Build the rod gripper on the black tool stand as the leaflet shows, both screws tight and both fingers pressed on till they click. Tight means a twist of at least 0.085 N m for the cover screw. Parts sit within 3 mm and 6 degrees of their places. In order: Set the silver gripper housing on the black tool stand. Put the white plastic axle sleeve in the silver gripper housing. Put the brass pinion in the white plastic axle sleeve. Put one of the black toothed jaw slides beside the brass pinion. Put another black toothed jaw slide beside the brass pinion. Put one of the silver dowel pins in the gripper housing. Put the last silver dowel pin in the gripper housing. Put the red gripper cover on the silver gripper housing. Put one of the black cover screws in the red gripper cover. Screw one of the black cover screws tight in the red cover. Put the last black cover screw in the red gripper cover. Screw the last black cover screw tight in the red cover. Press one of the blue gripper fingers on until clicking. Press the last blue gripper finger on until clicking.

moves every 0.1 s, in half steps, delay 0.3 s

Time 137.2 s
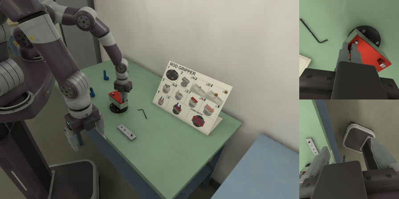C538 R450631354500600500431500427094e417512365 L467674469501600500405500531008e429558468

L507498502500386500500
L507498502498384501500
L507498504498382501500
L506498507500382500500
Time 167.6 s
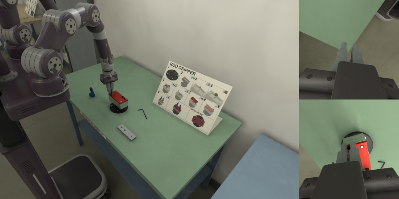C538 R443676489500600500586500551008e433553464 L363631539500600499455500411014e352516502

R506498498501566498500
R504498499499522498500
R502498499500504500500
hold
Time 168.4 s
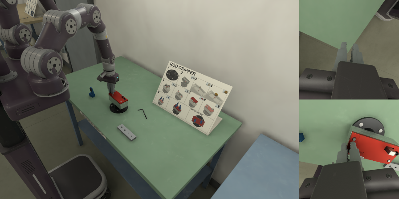C538 R445676489500600499595500468008e434554464 L363631539500600499455500411014e352516502

R492498494500382500500
R492498492501382502500
R492498492501384502500
R495498491500384500500
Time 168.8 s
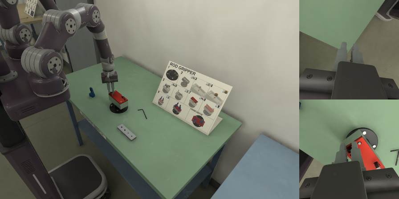C538 R444676489501600499593500537013e433553464 L363631539500600499455500411014e352516502

R497500490502384499500
R499500490502384501500
R499498490500384500500
R501498489500384500500
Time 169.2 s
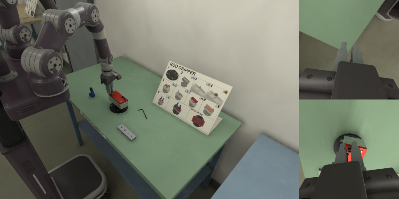C538 R442675488500600500530500595013e432553464 L363631539500600499455500411014e352516502

R502498491500400500500
R501498496500482500500
R498498501500568500487
R497498505500608500500
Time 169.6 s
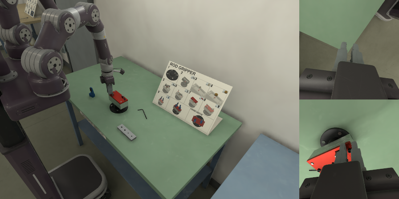C538 R442676486500600500447500585013e433552464 L363631539500600499455500411014e352516502

R498498507500618500500
R500500506500618500500
R502500506499616498500
R503500505499618498500
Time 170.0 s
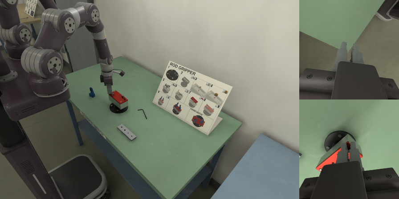C538 R442675487500600500492500600008e432552464 L363631539500600499455500411014e352516502

R505500505502618499500
R507500504502616499500
R509500502499614498500
R508500500499616498500
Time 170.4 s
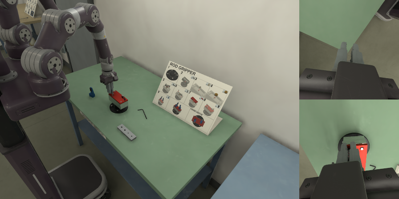C538 R443675488500600499573500568008e432553464 L363631539500600499455500411014e352516502

R508500498501602498500
R502498499502518499500
R496498499502430499510
R493498498502390499505
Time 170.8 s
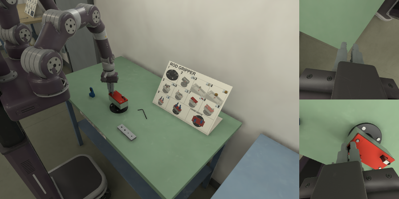C538 R444676489500600499599500489008e433554464 L363631539500600499455500411014e352516502

R492500494500382500500
R492500494500382500500
R494498491500384500500
R495498491501384502500
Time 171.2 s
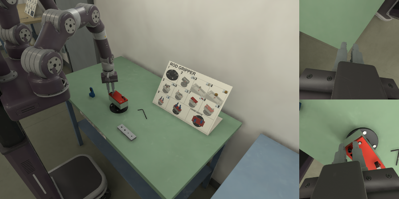C538 R443675489500600500593500537013e433553464 L363631539500600499455500411014e352516502

R497498490501384502500
R499498490500384500500
R499498490502384499500
R501500489502384501500
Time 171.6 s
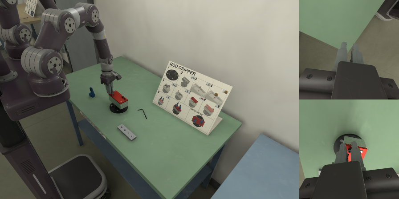C538 R442676488500600500541500591013e432553464 L363631539500600499455500411014e352516502

R504500491500400500500
R501498496500482500500
R497498503500570500487
R497498505500610500500
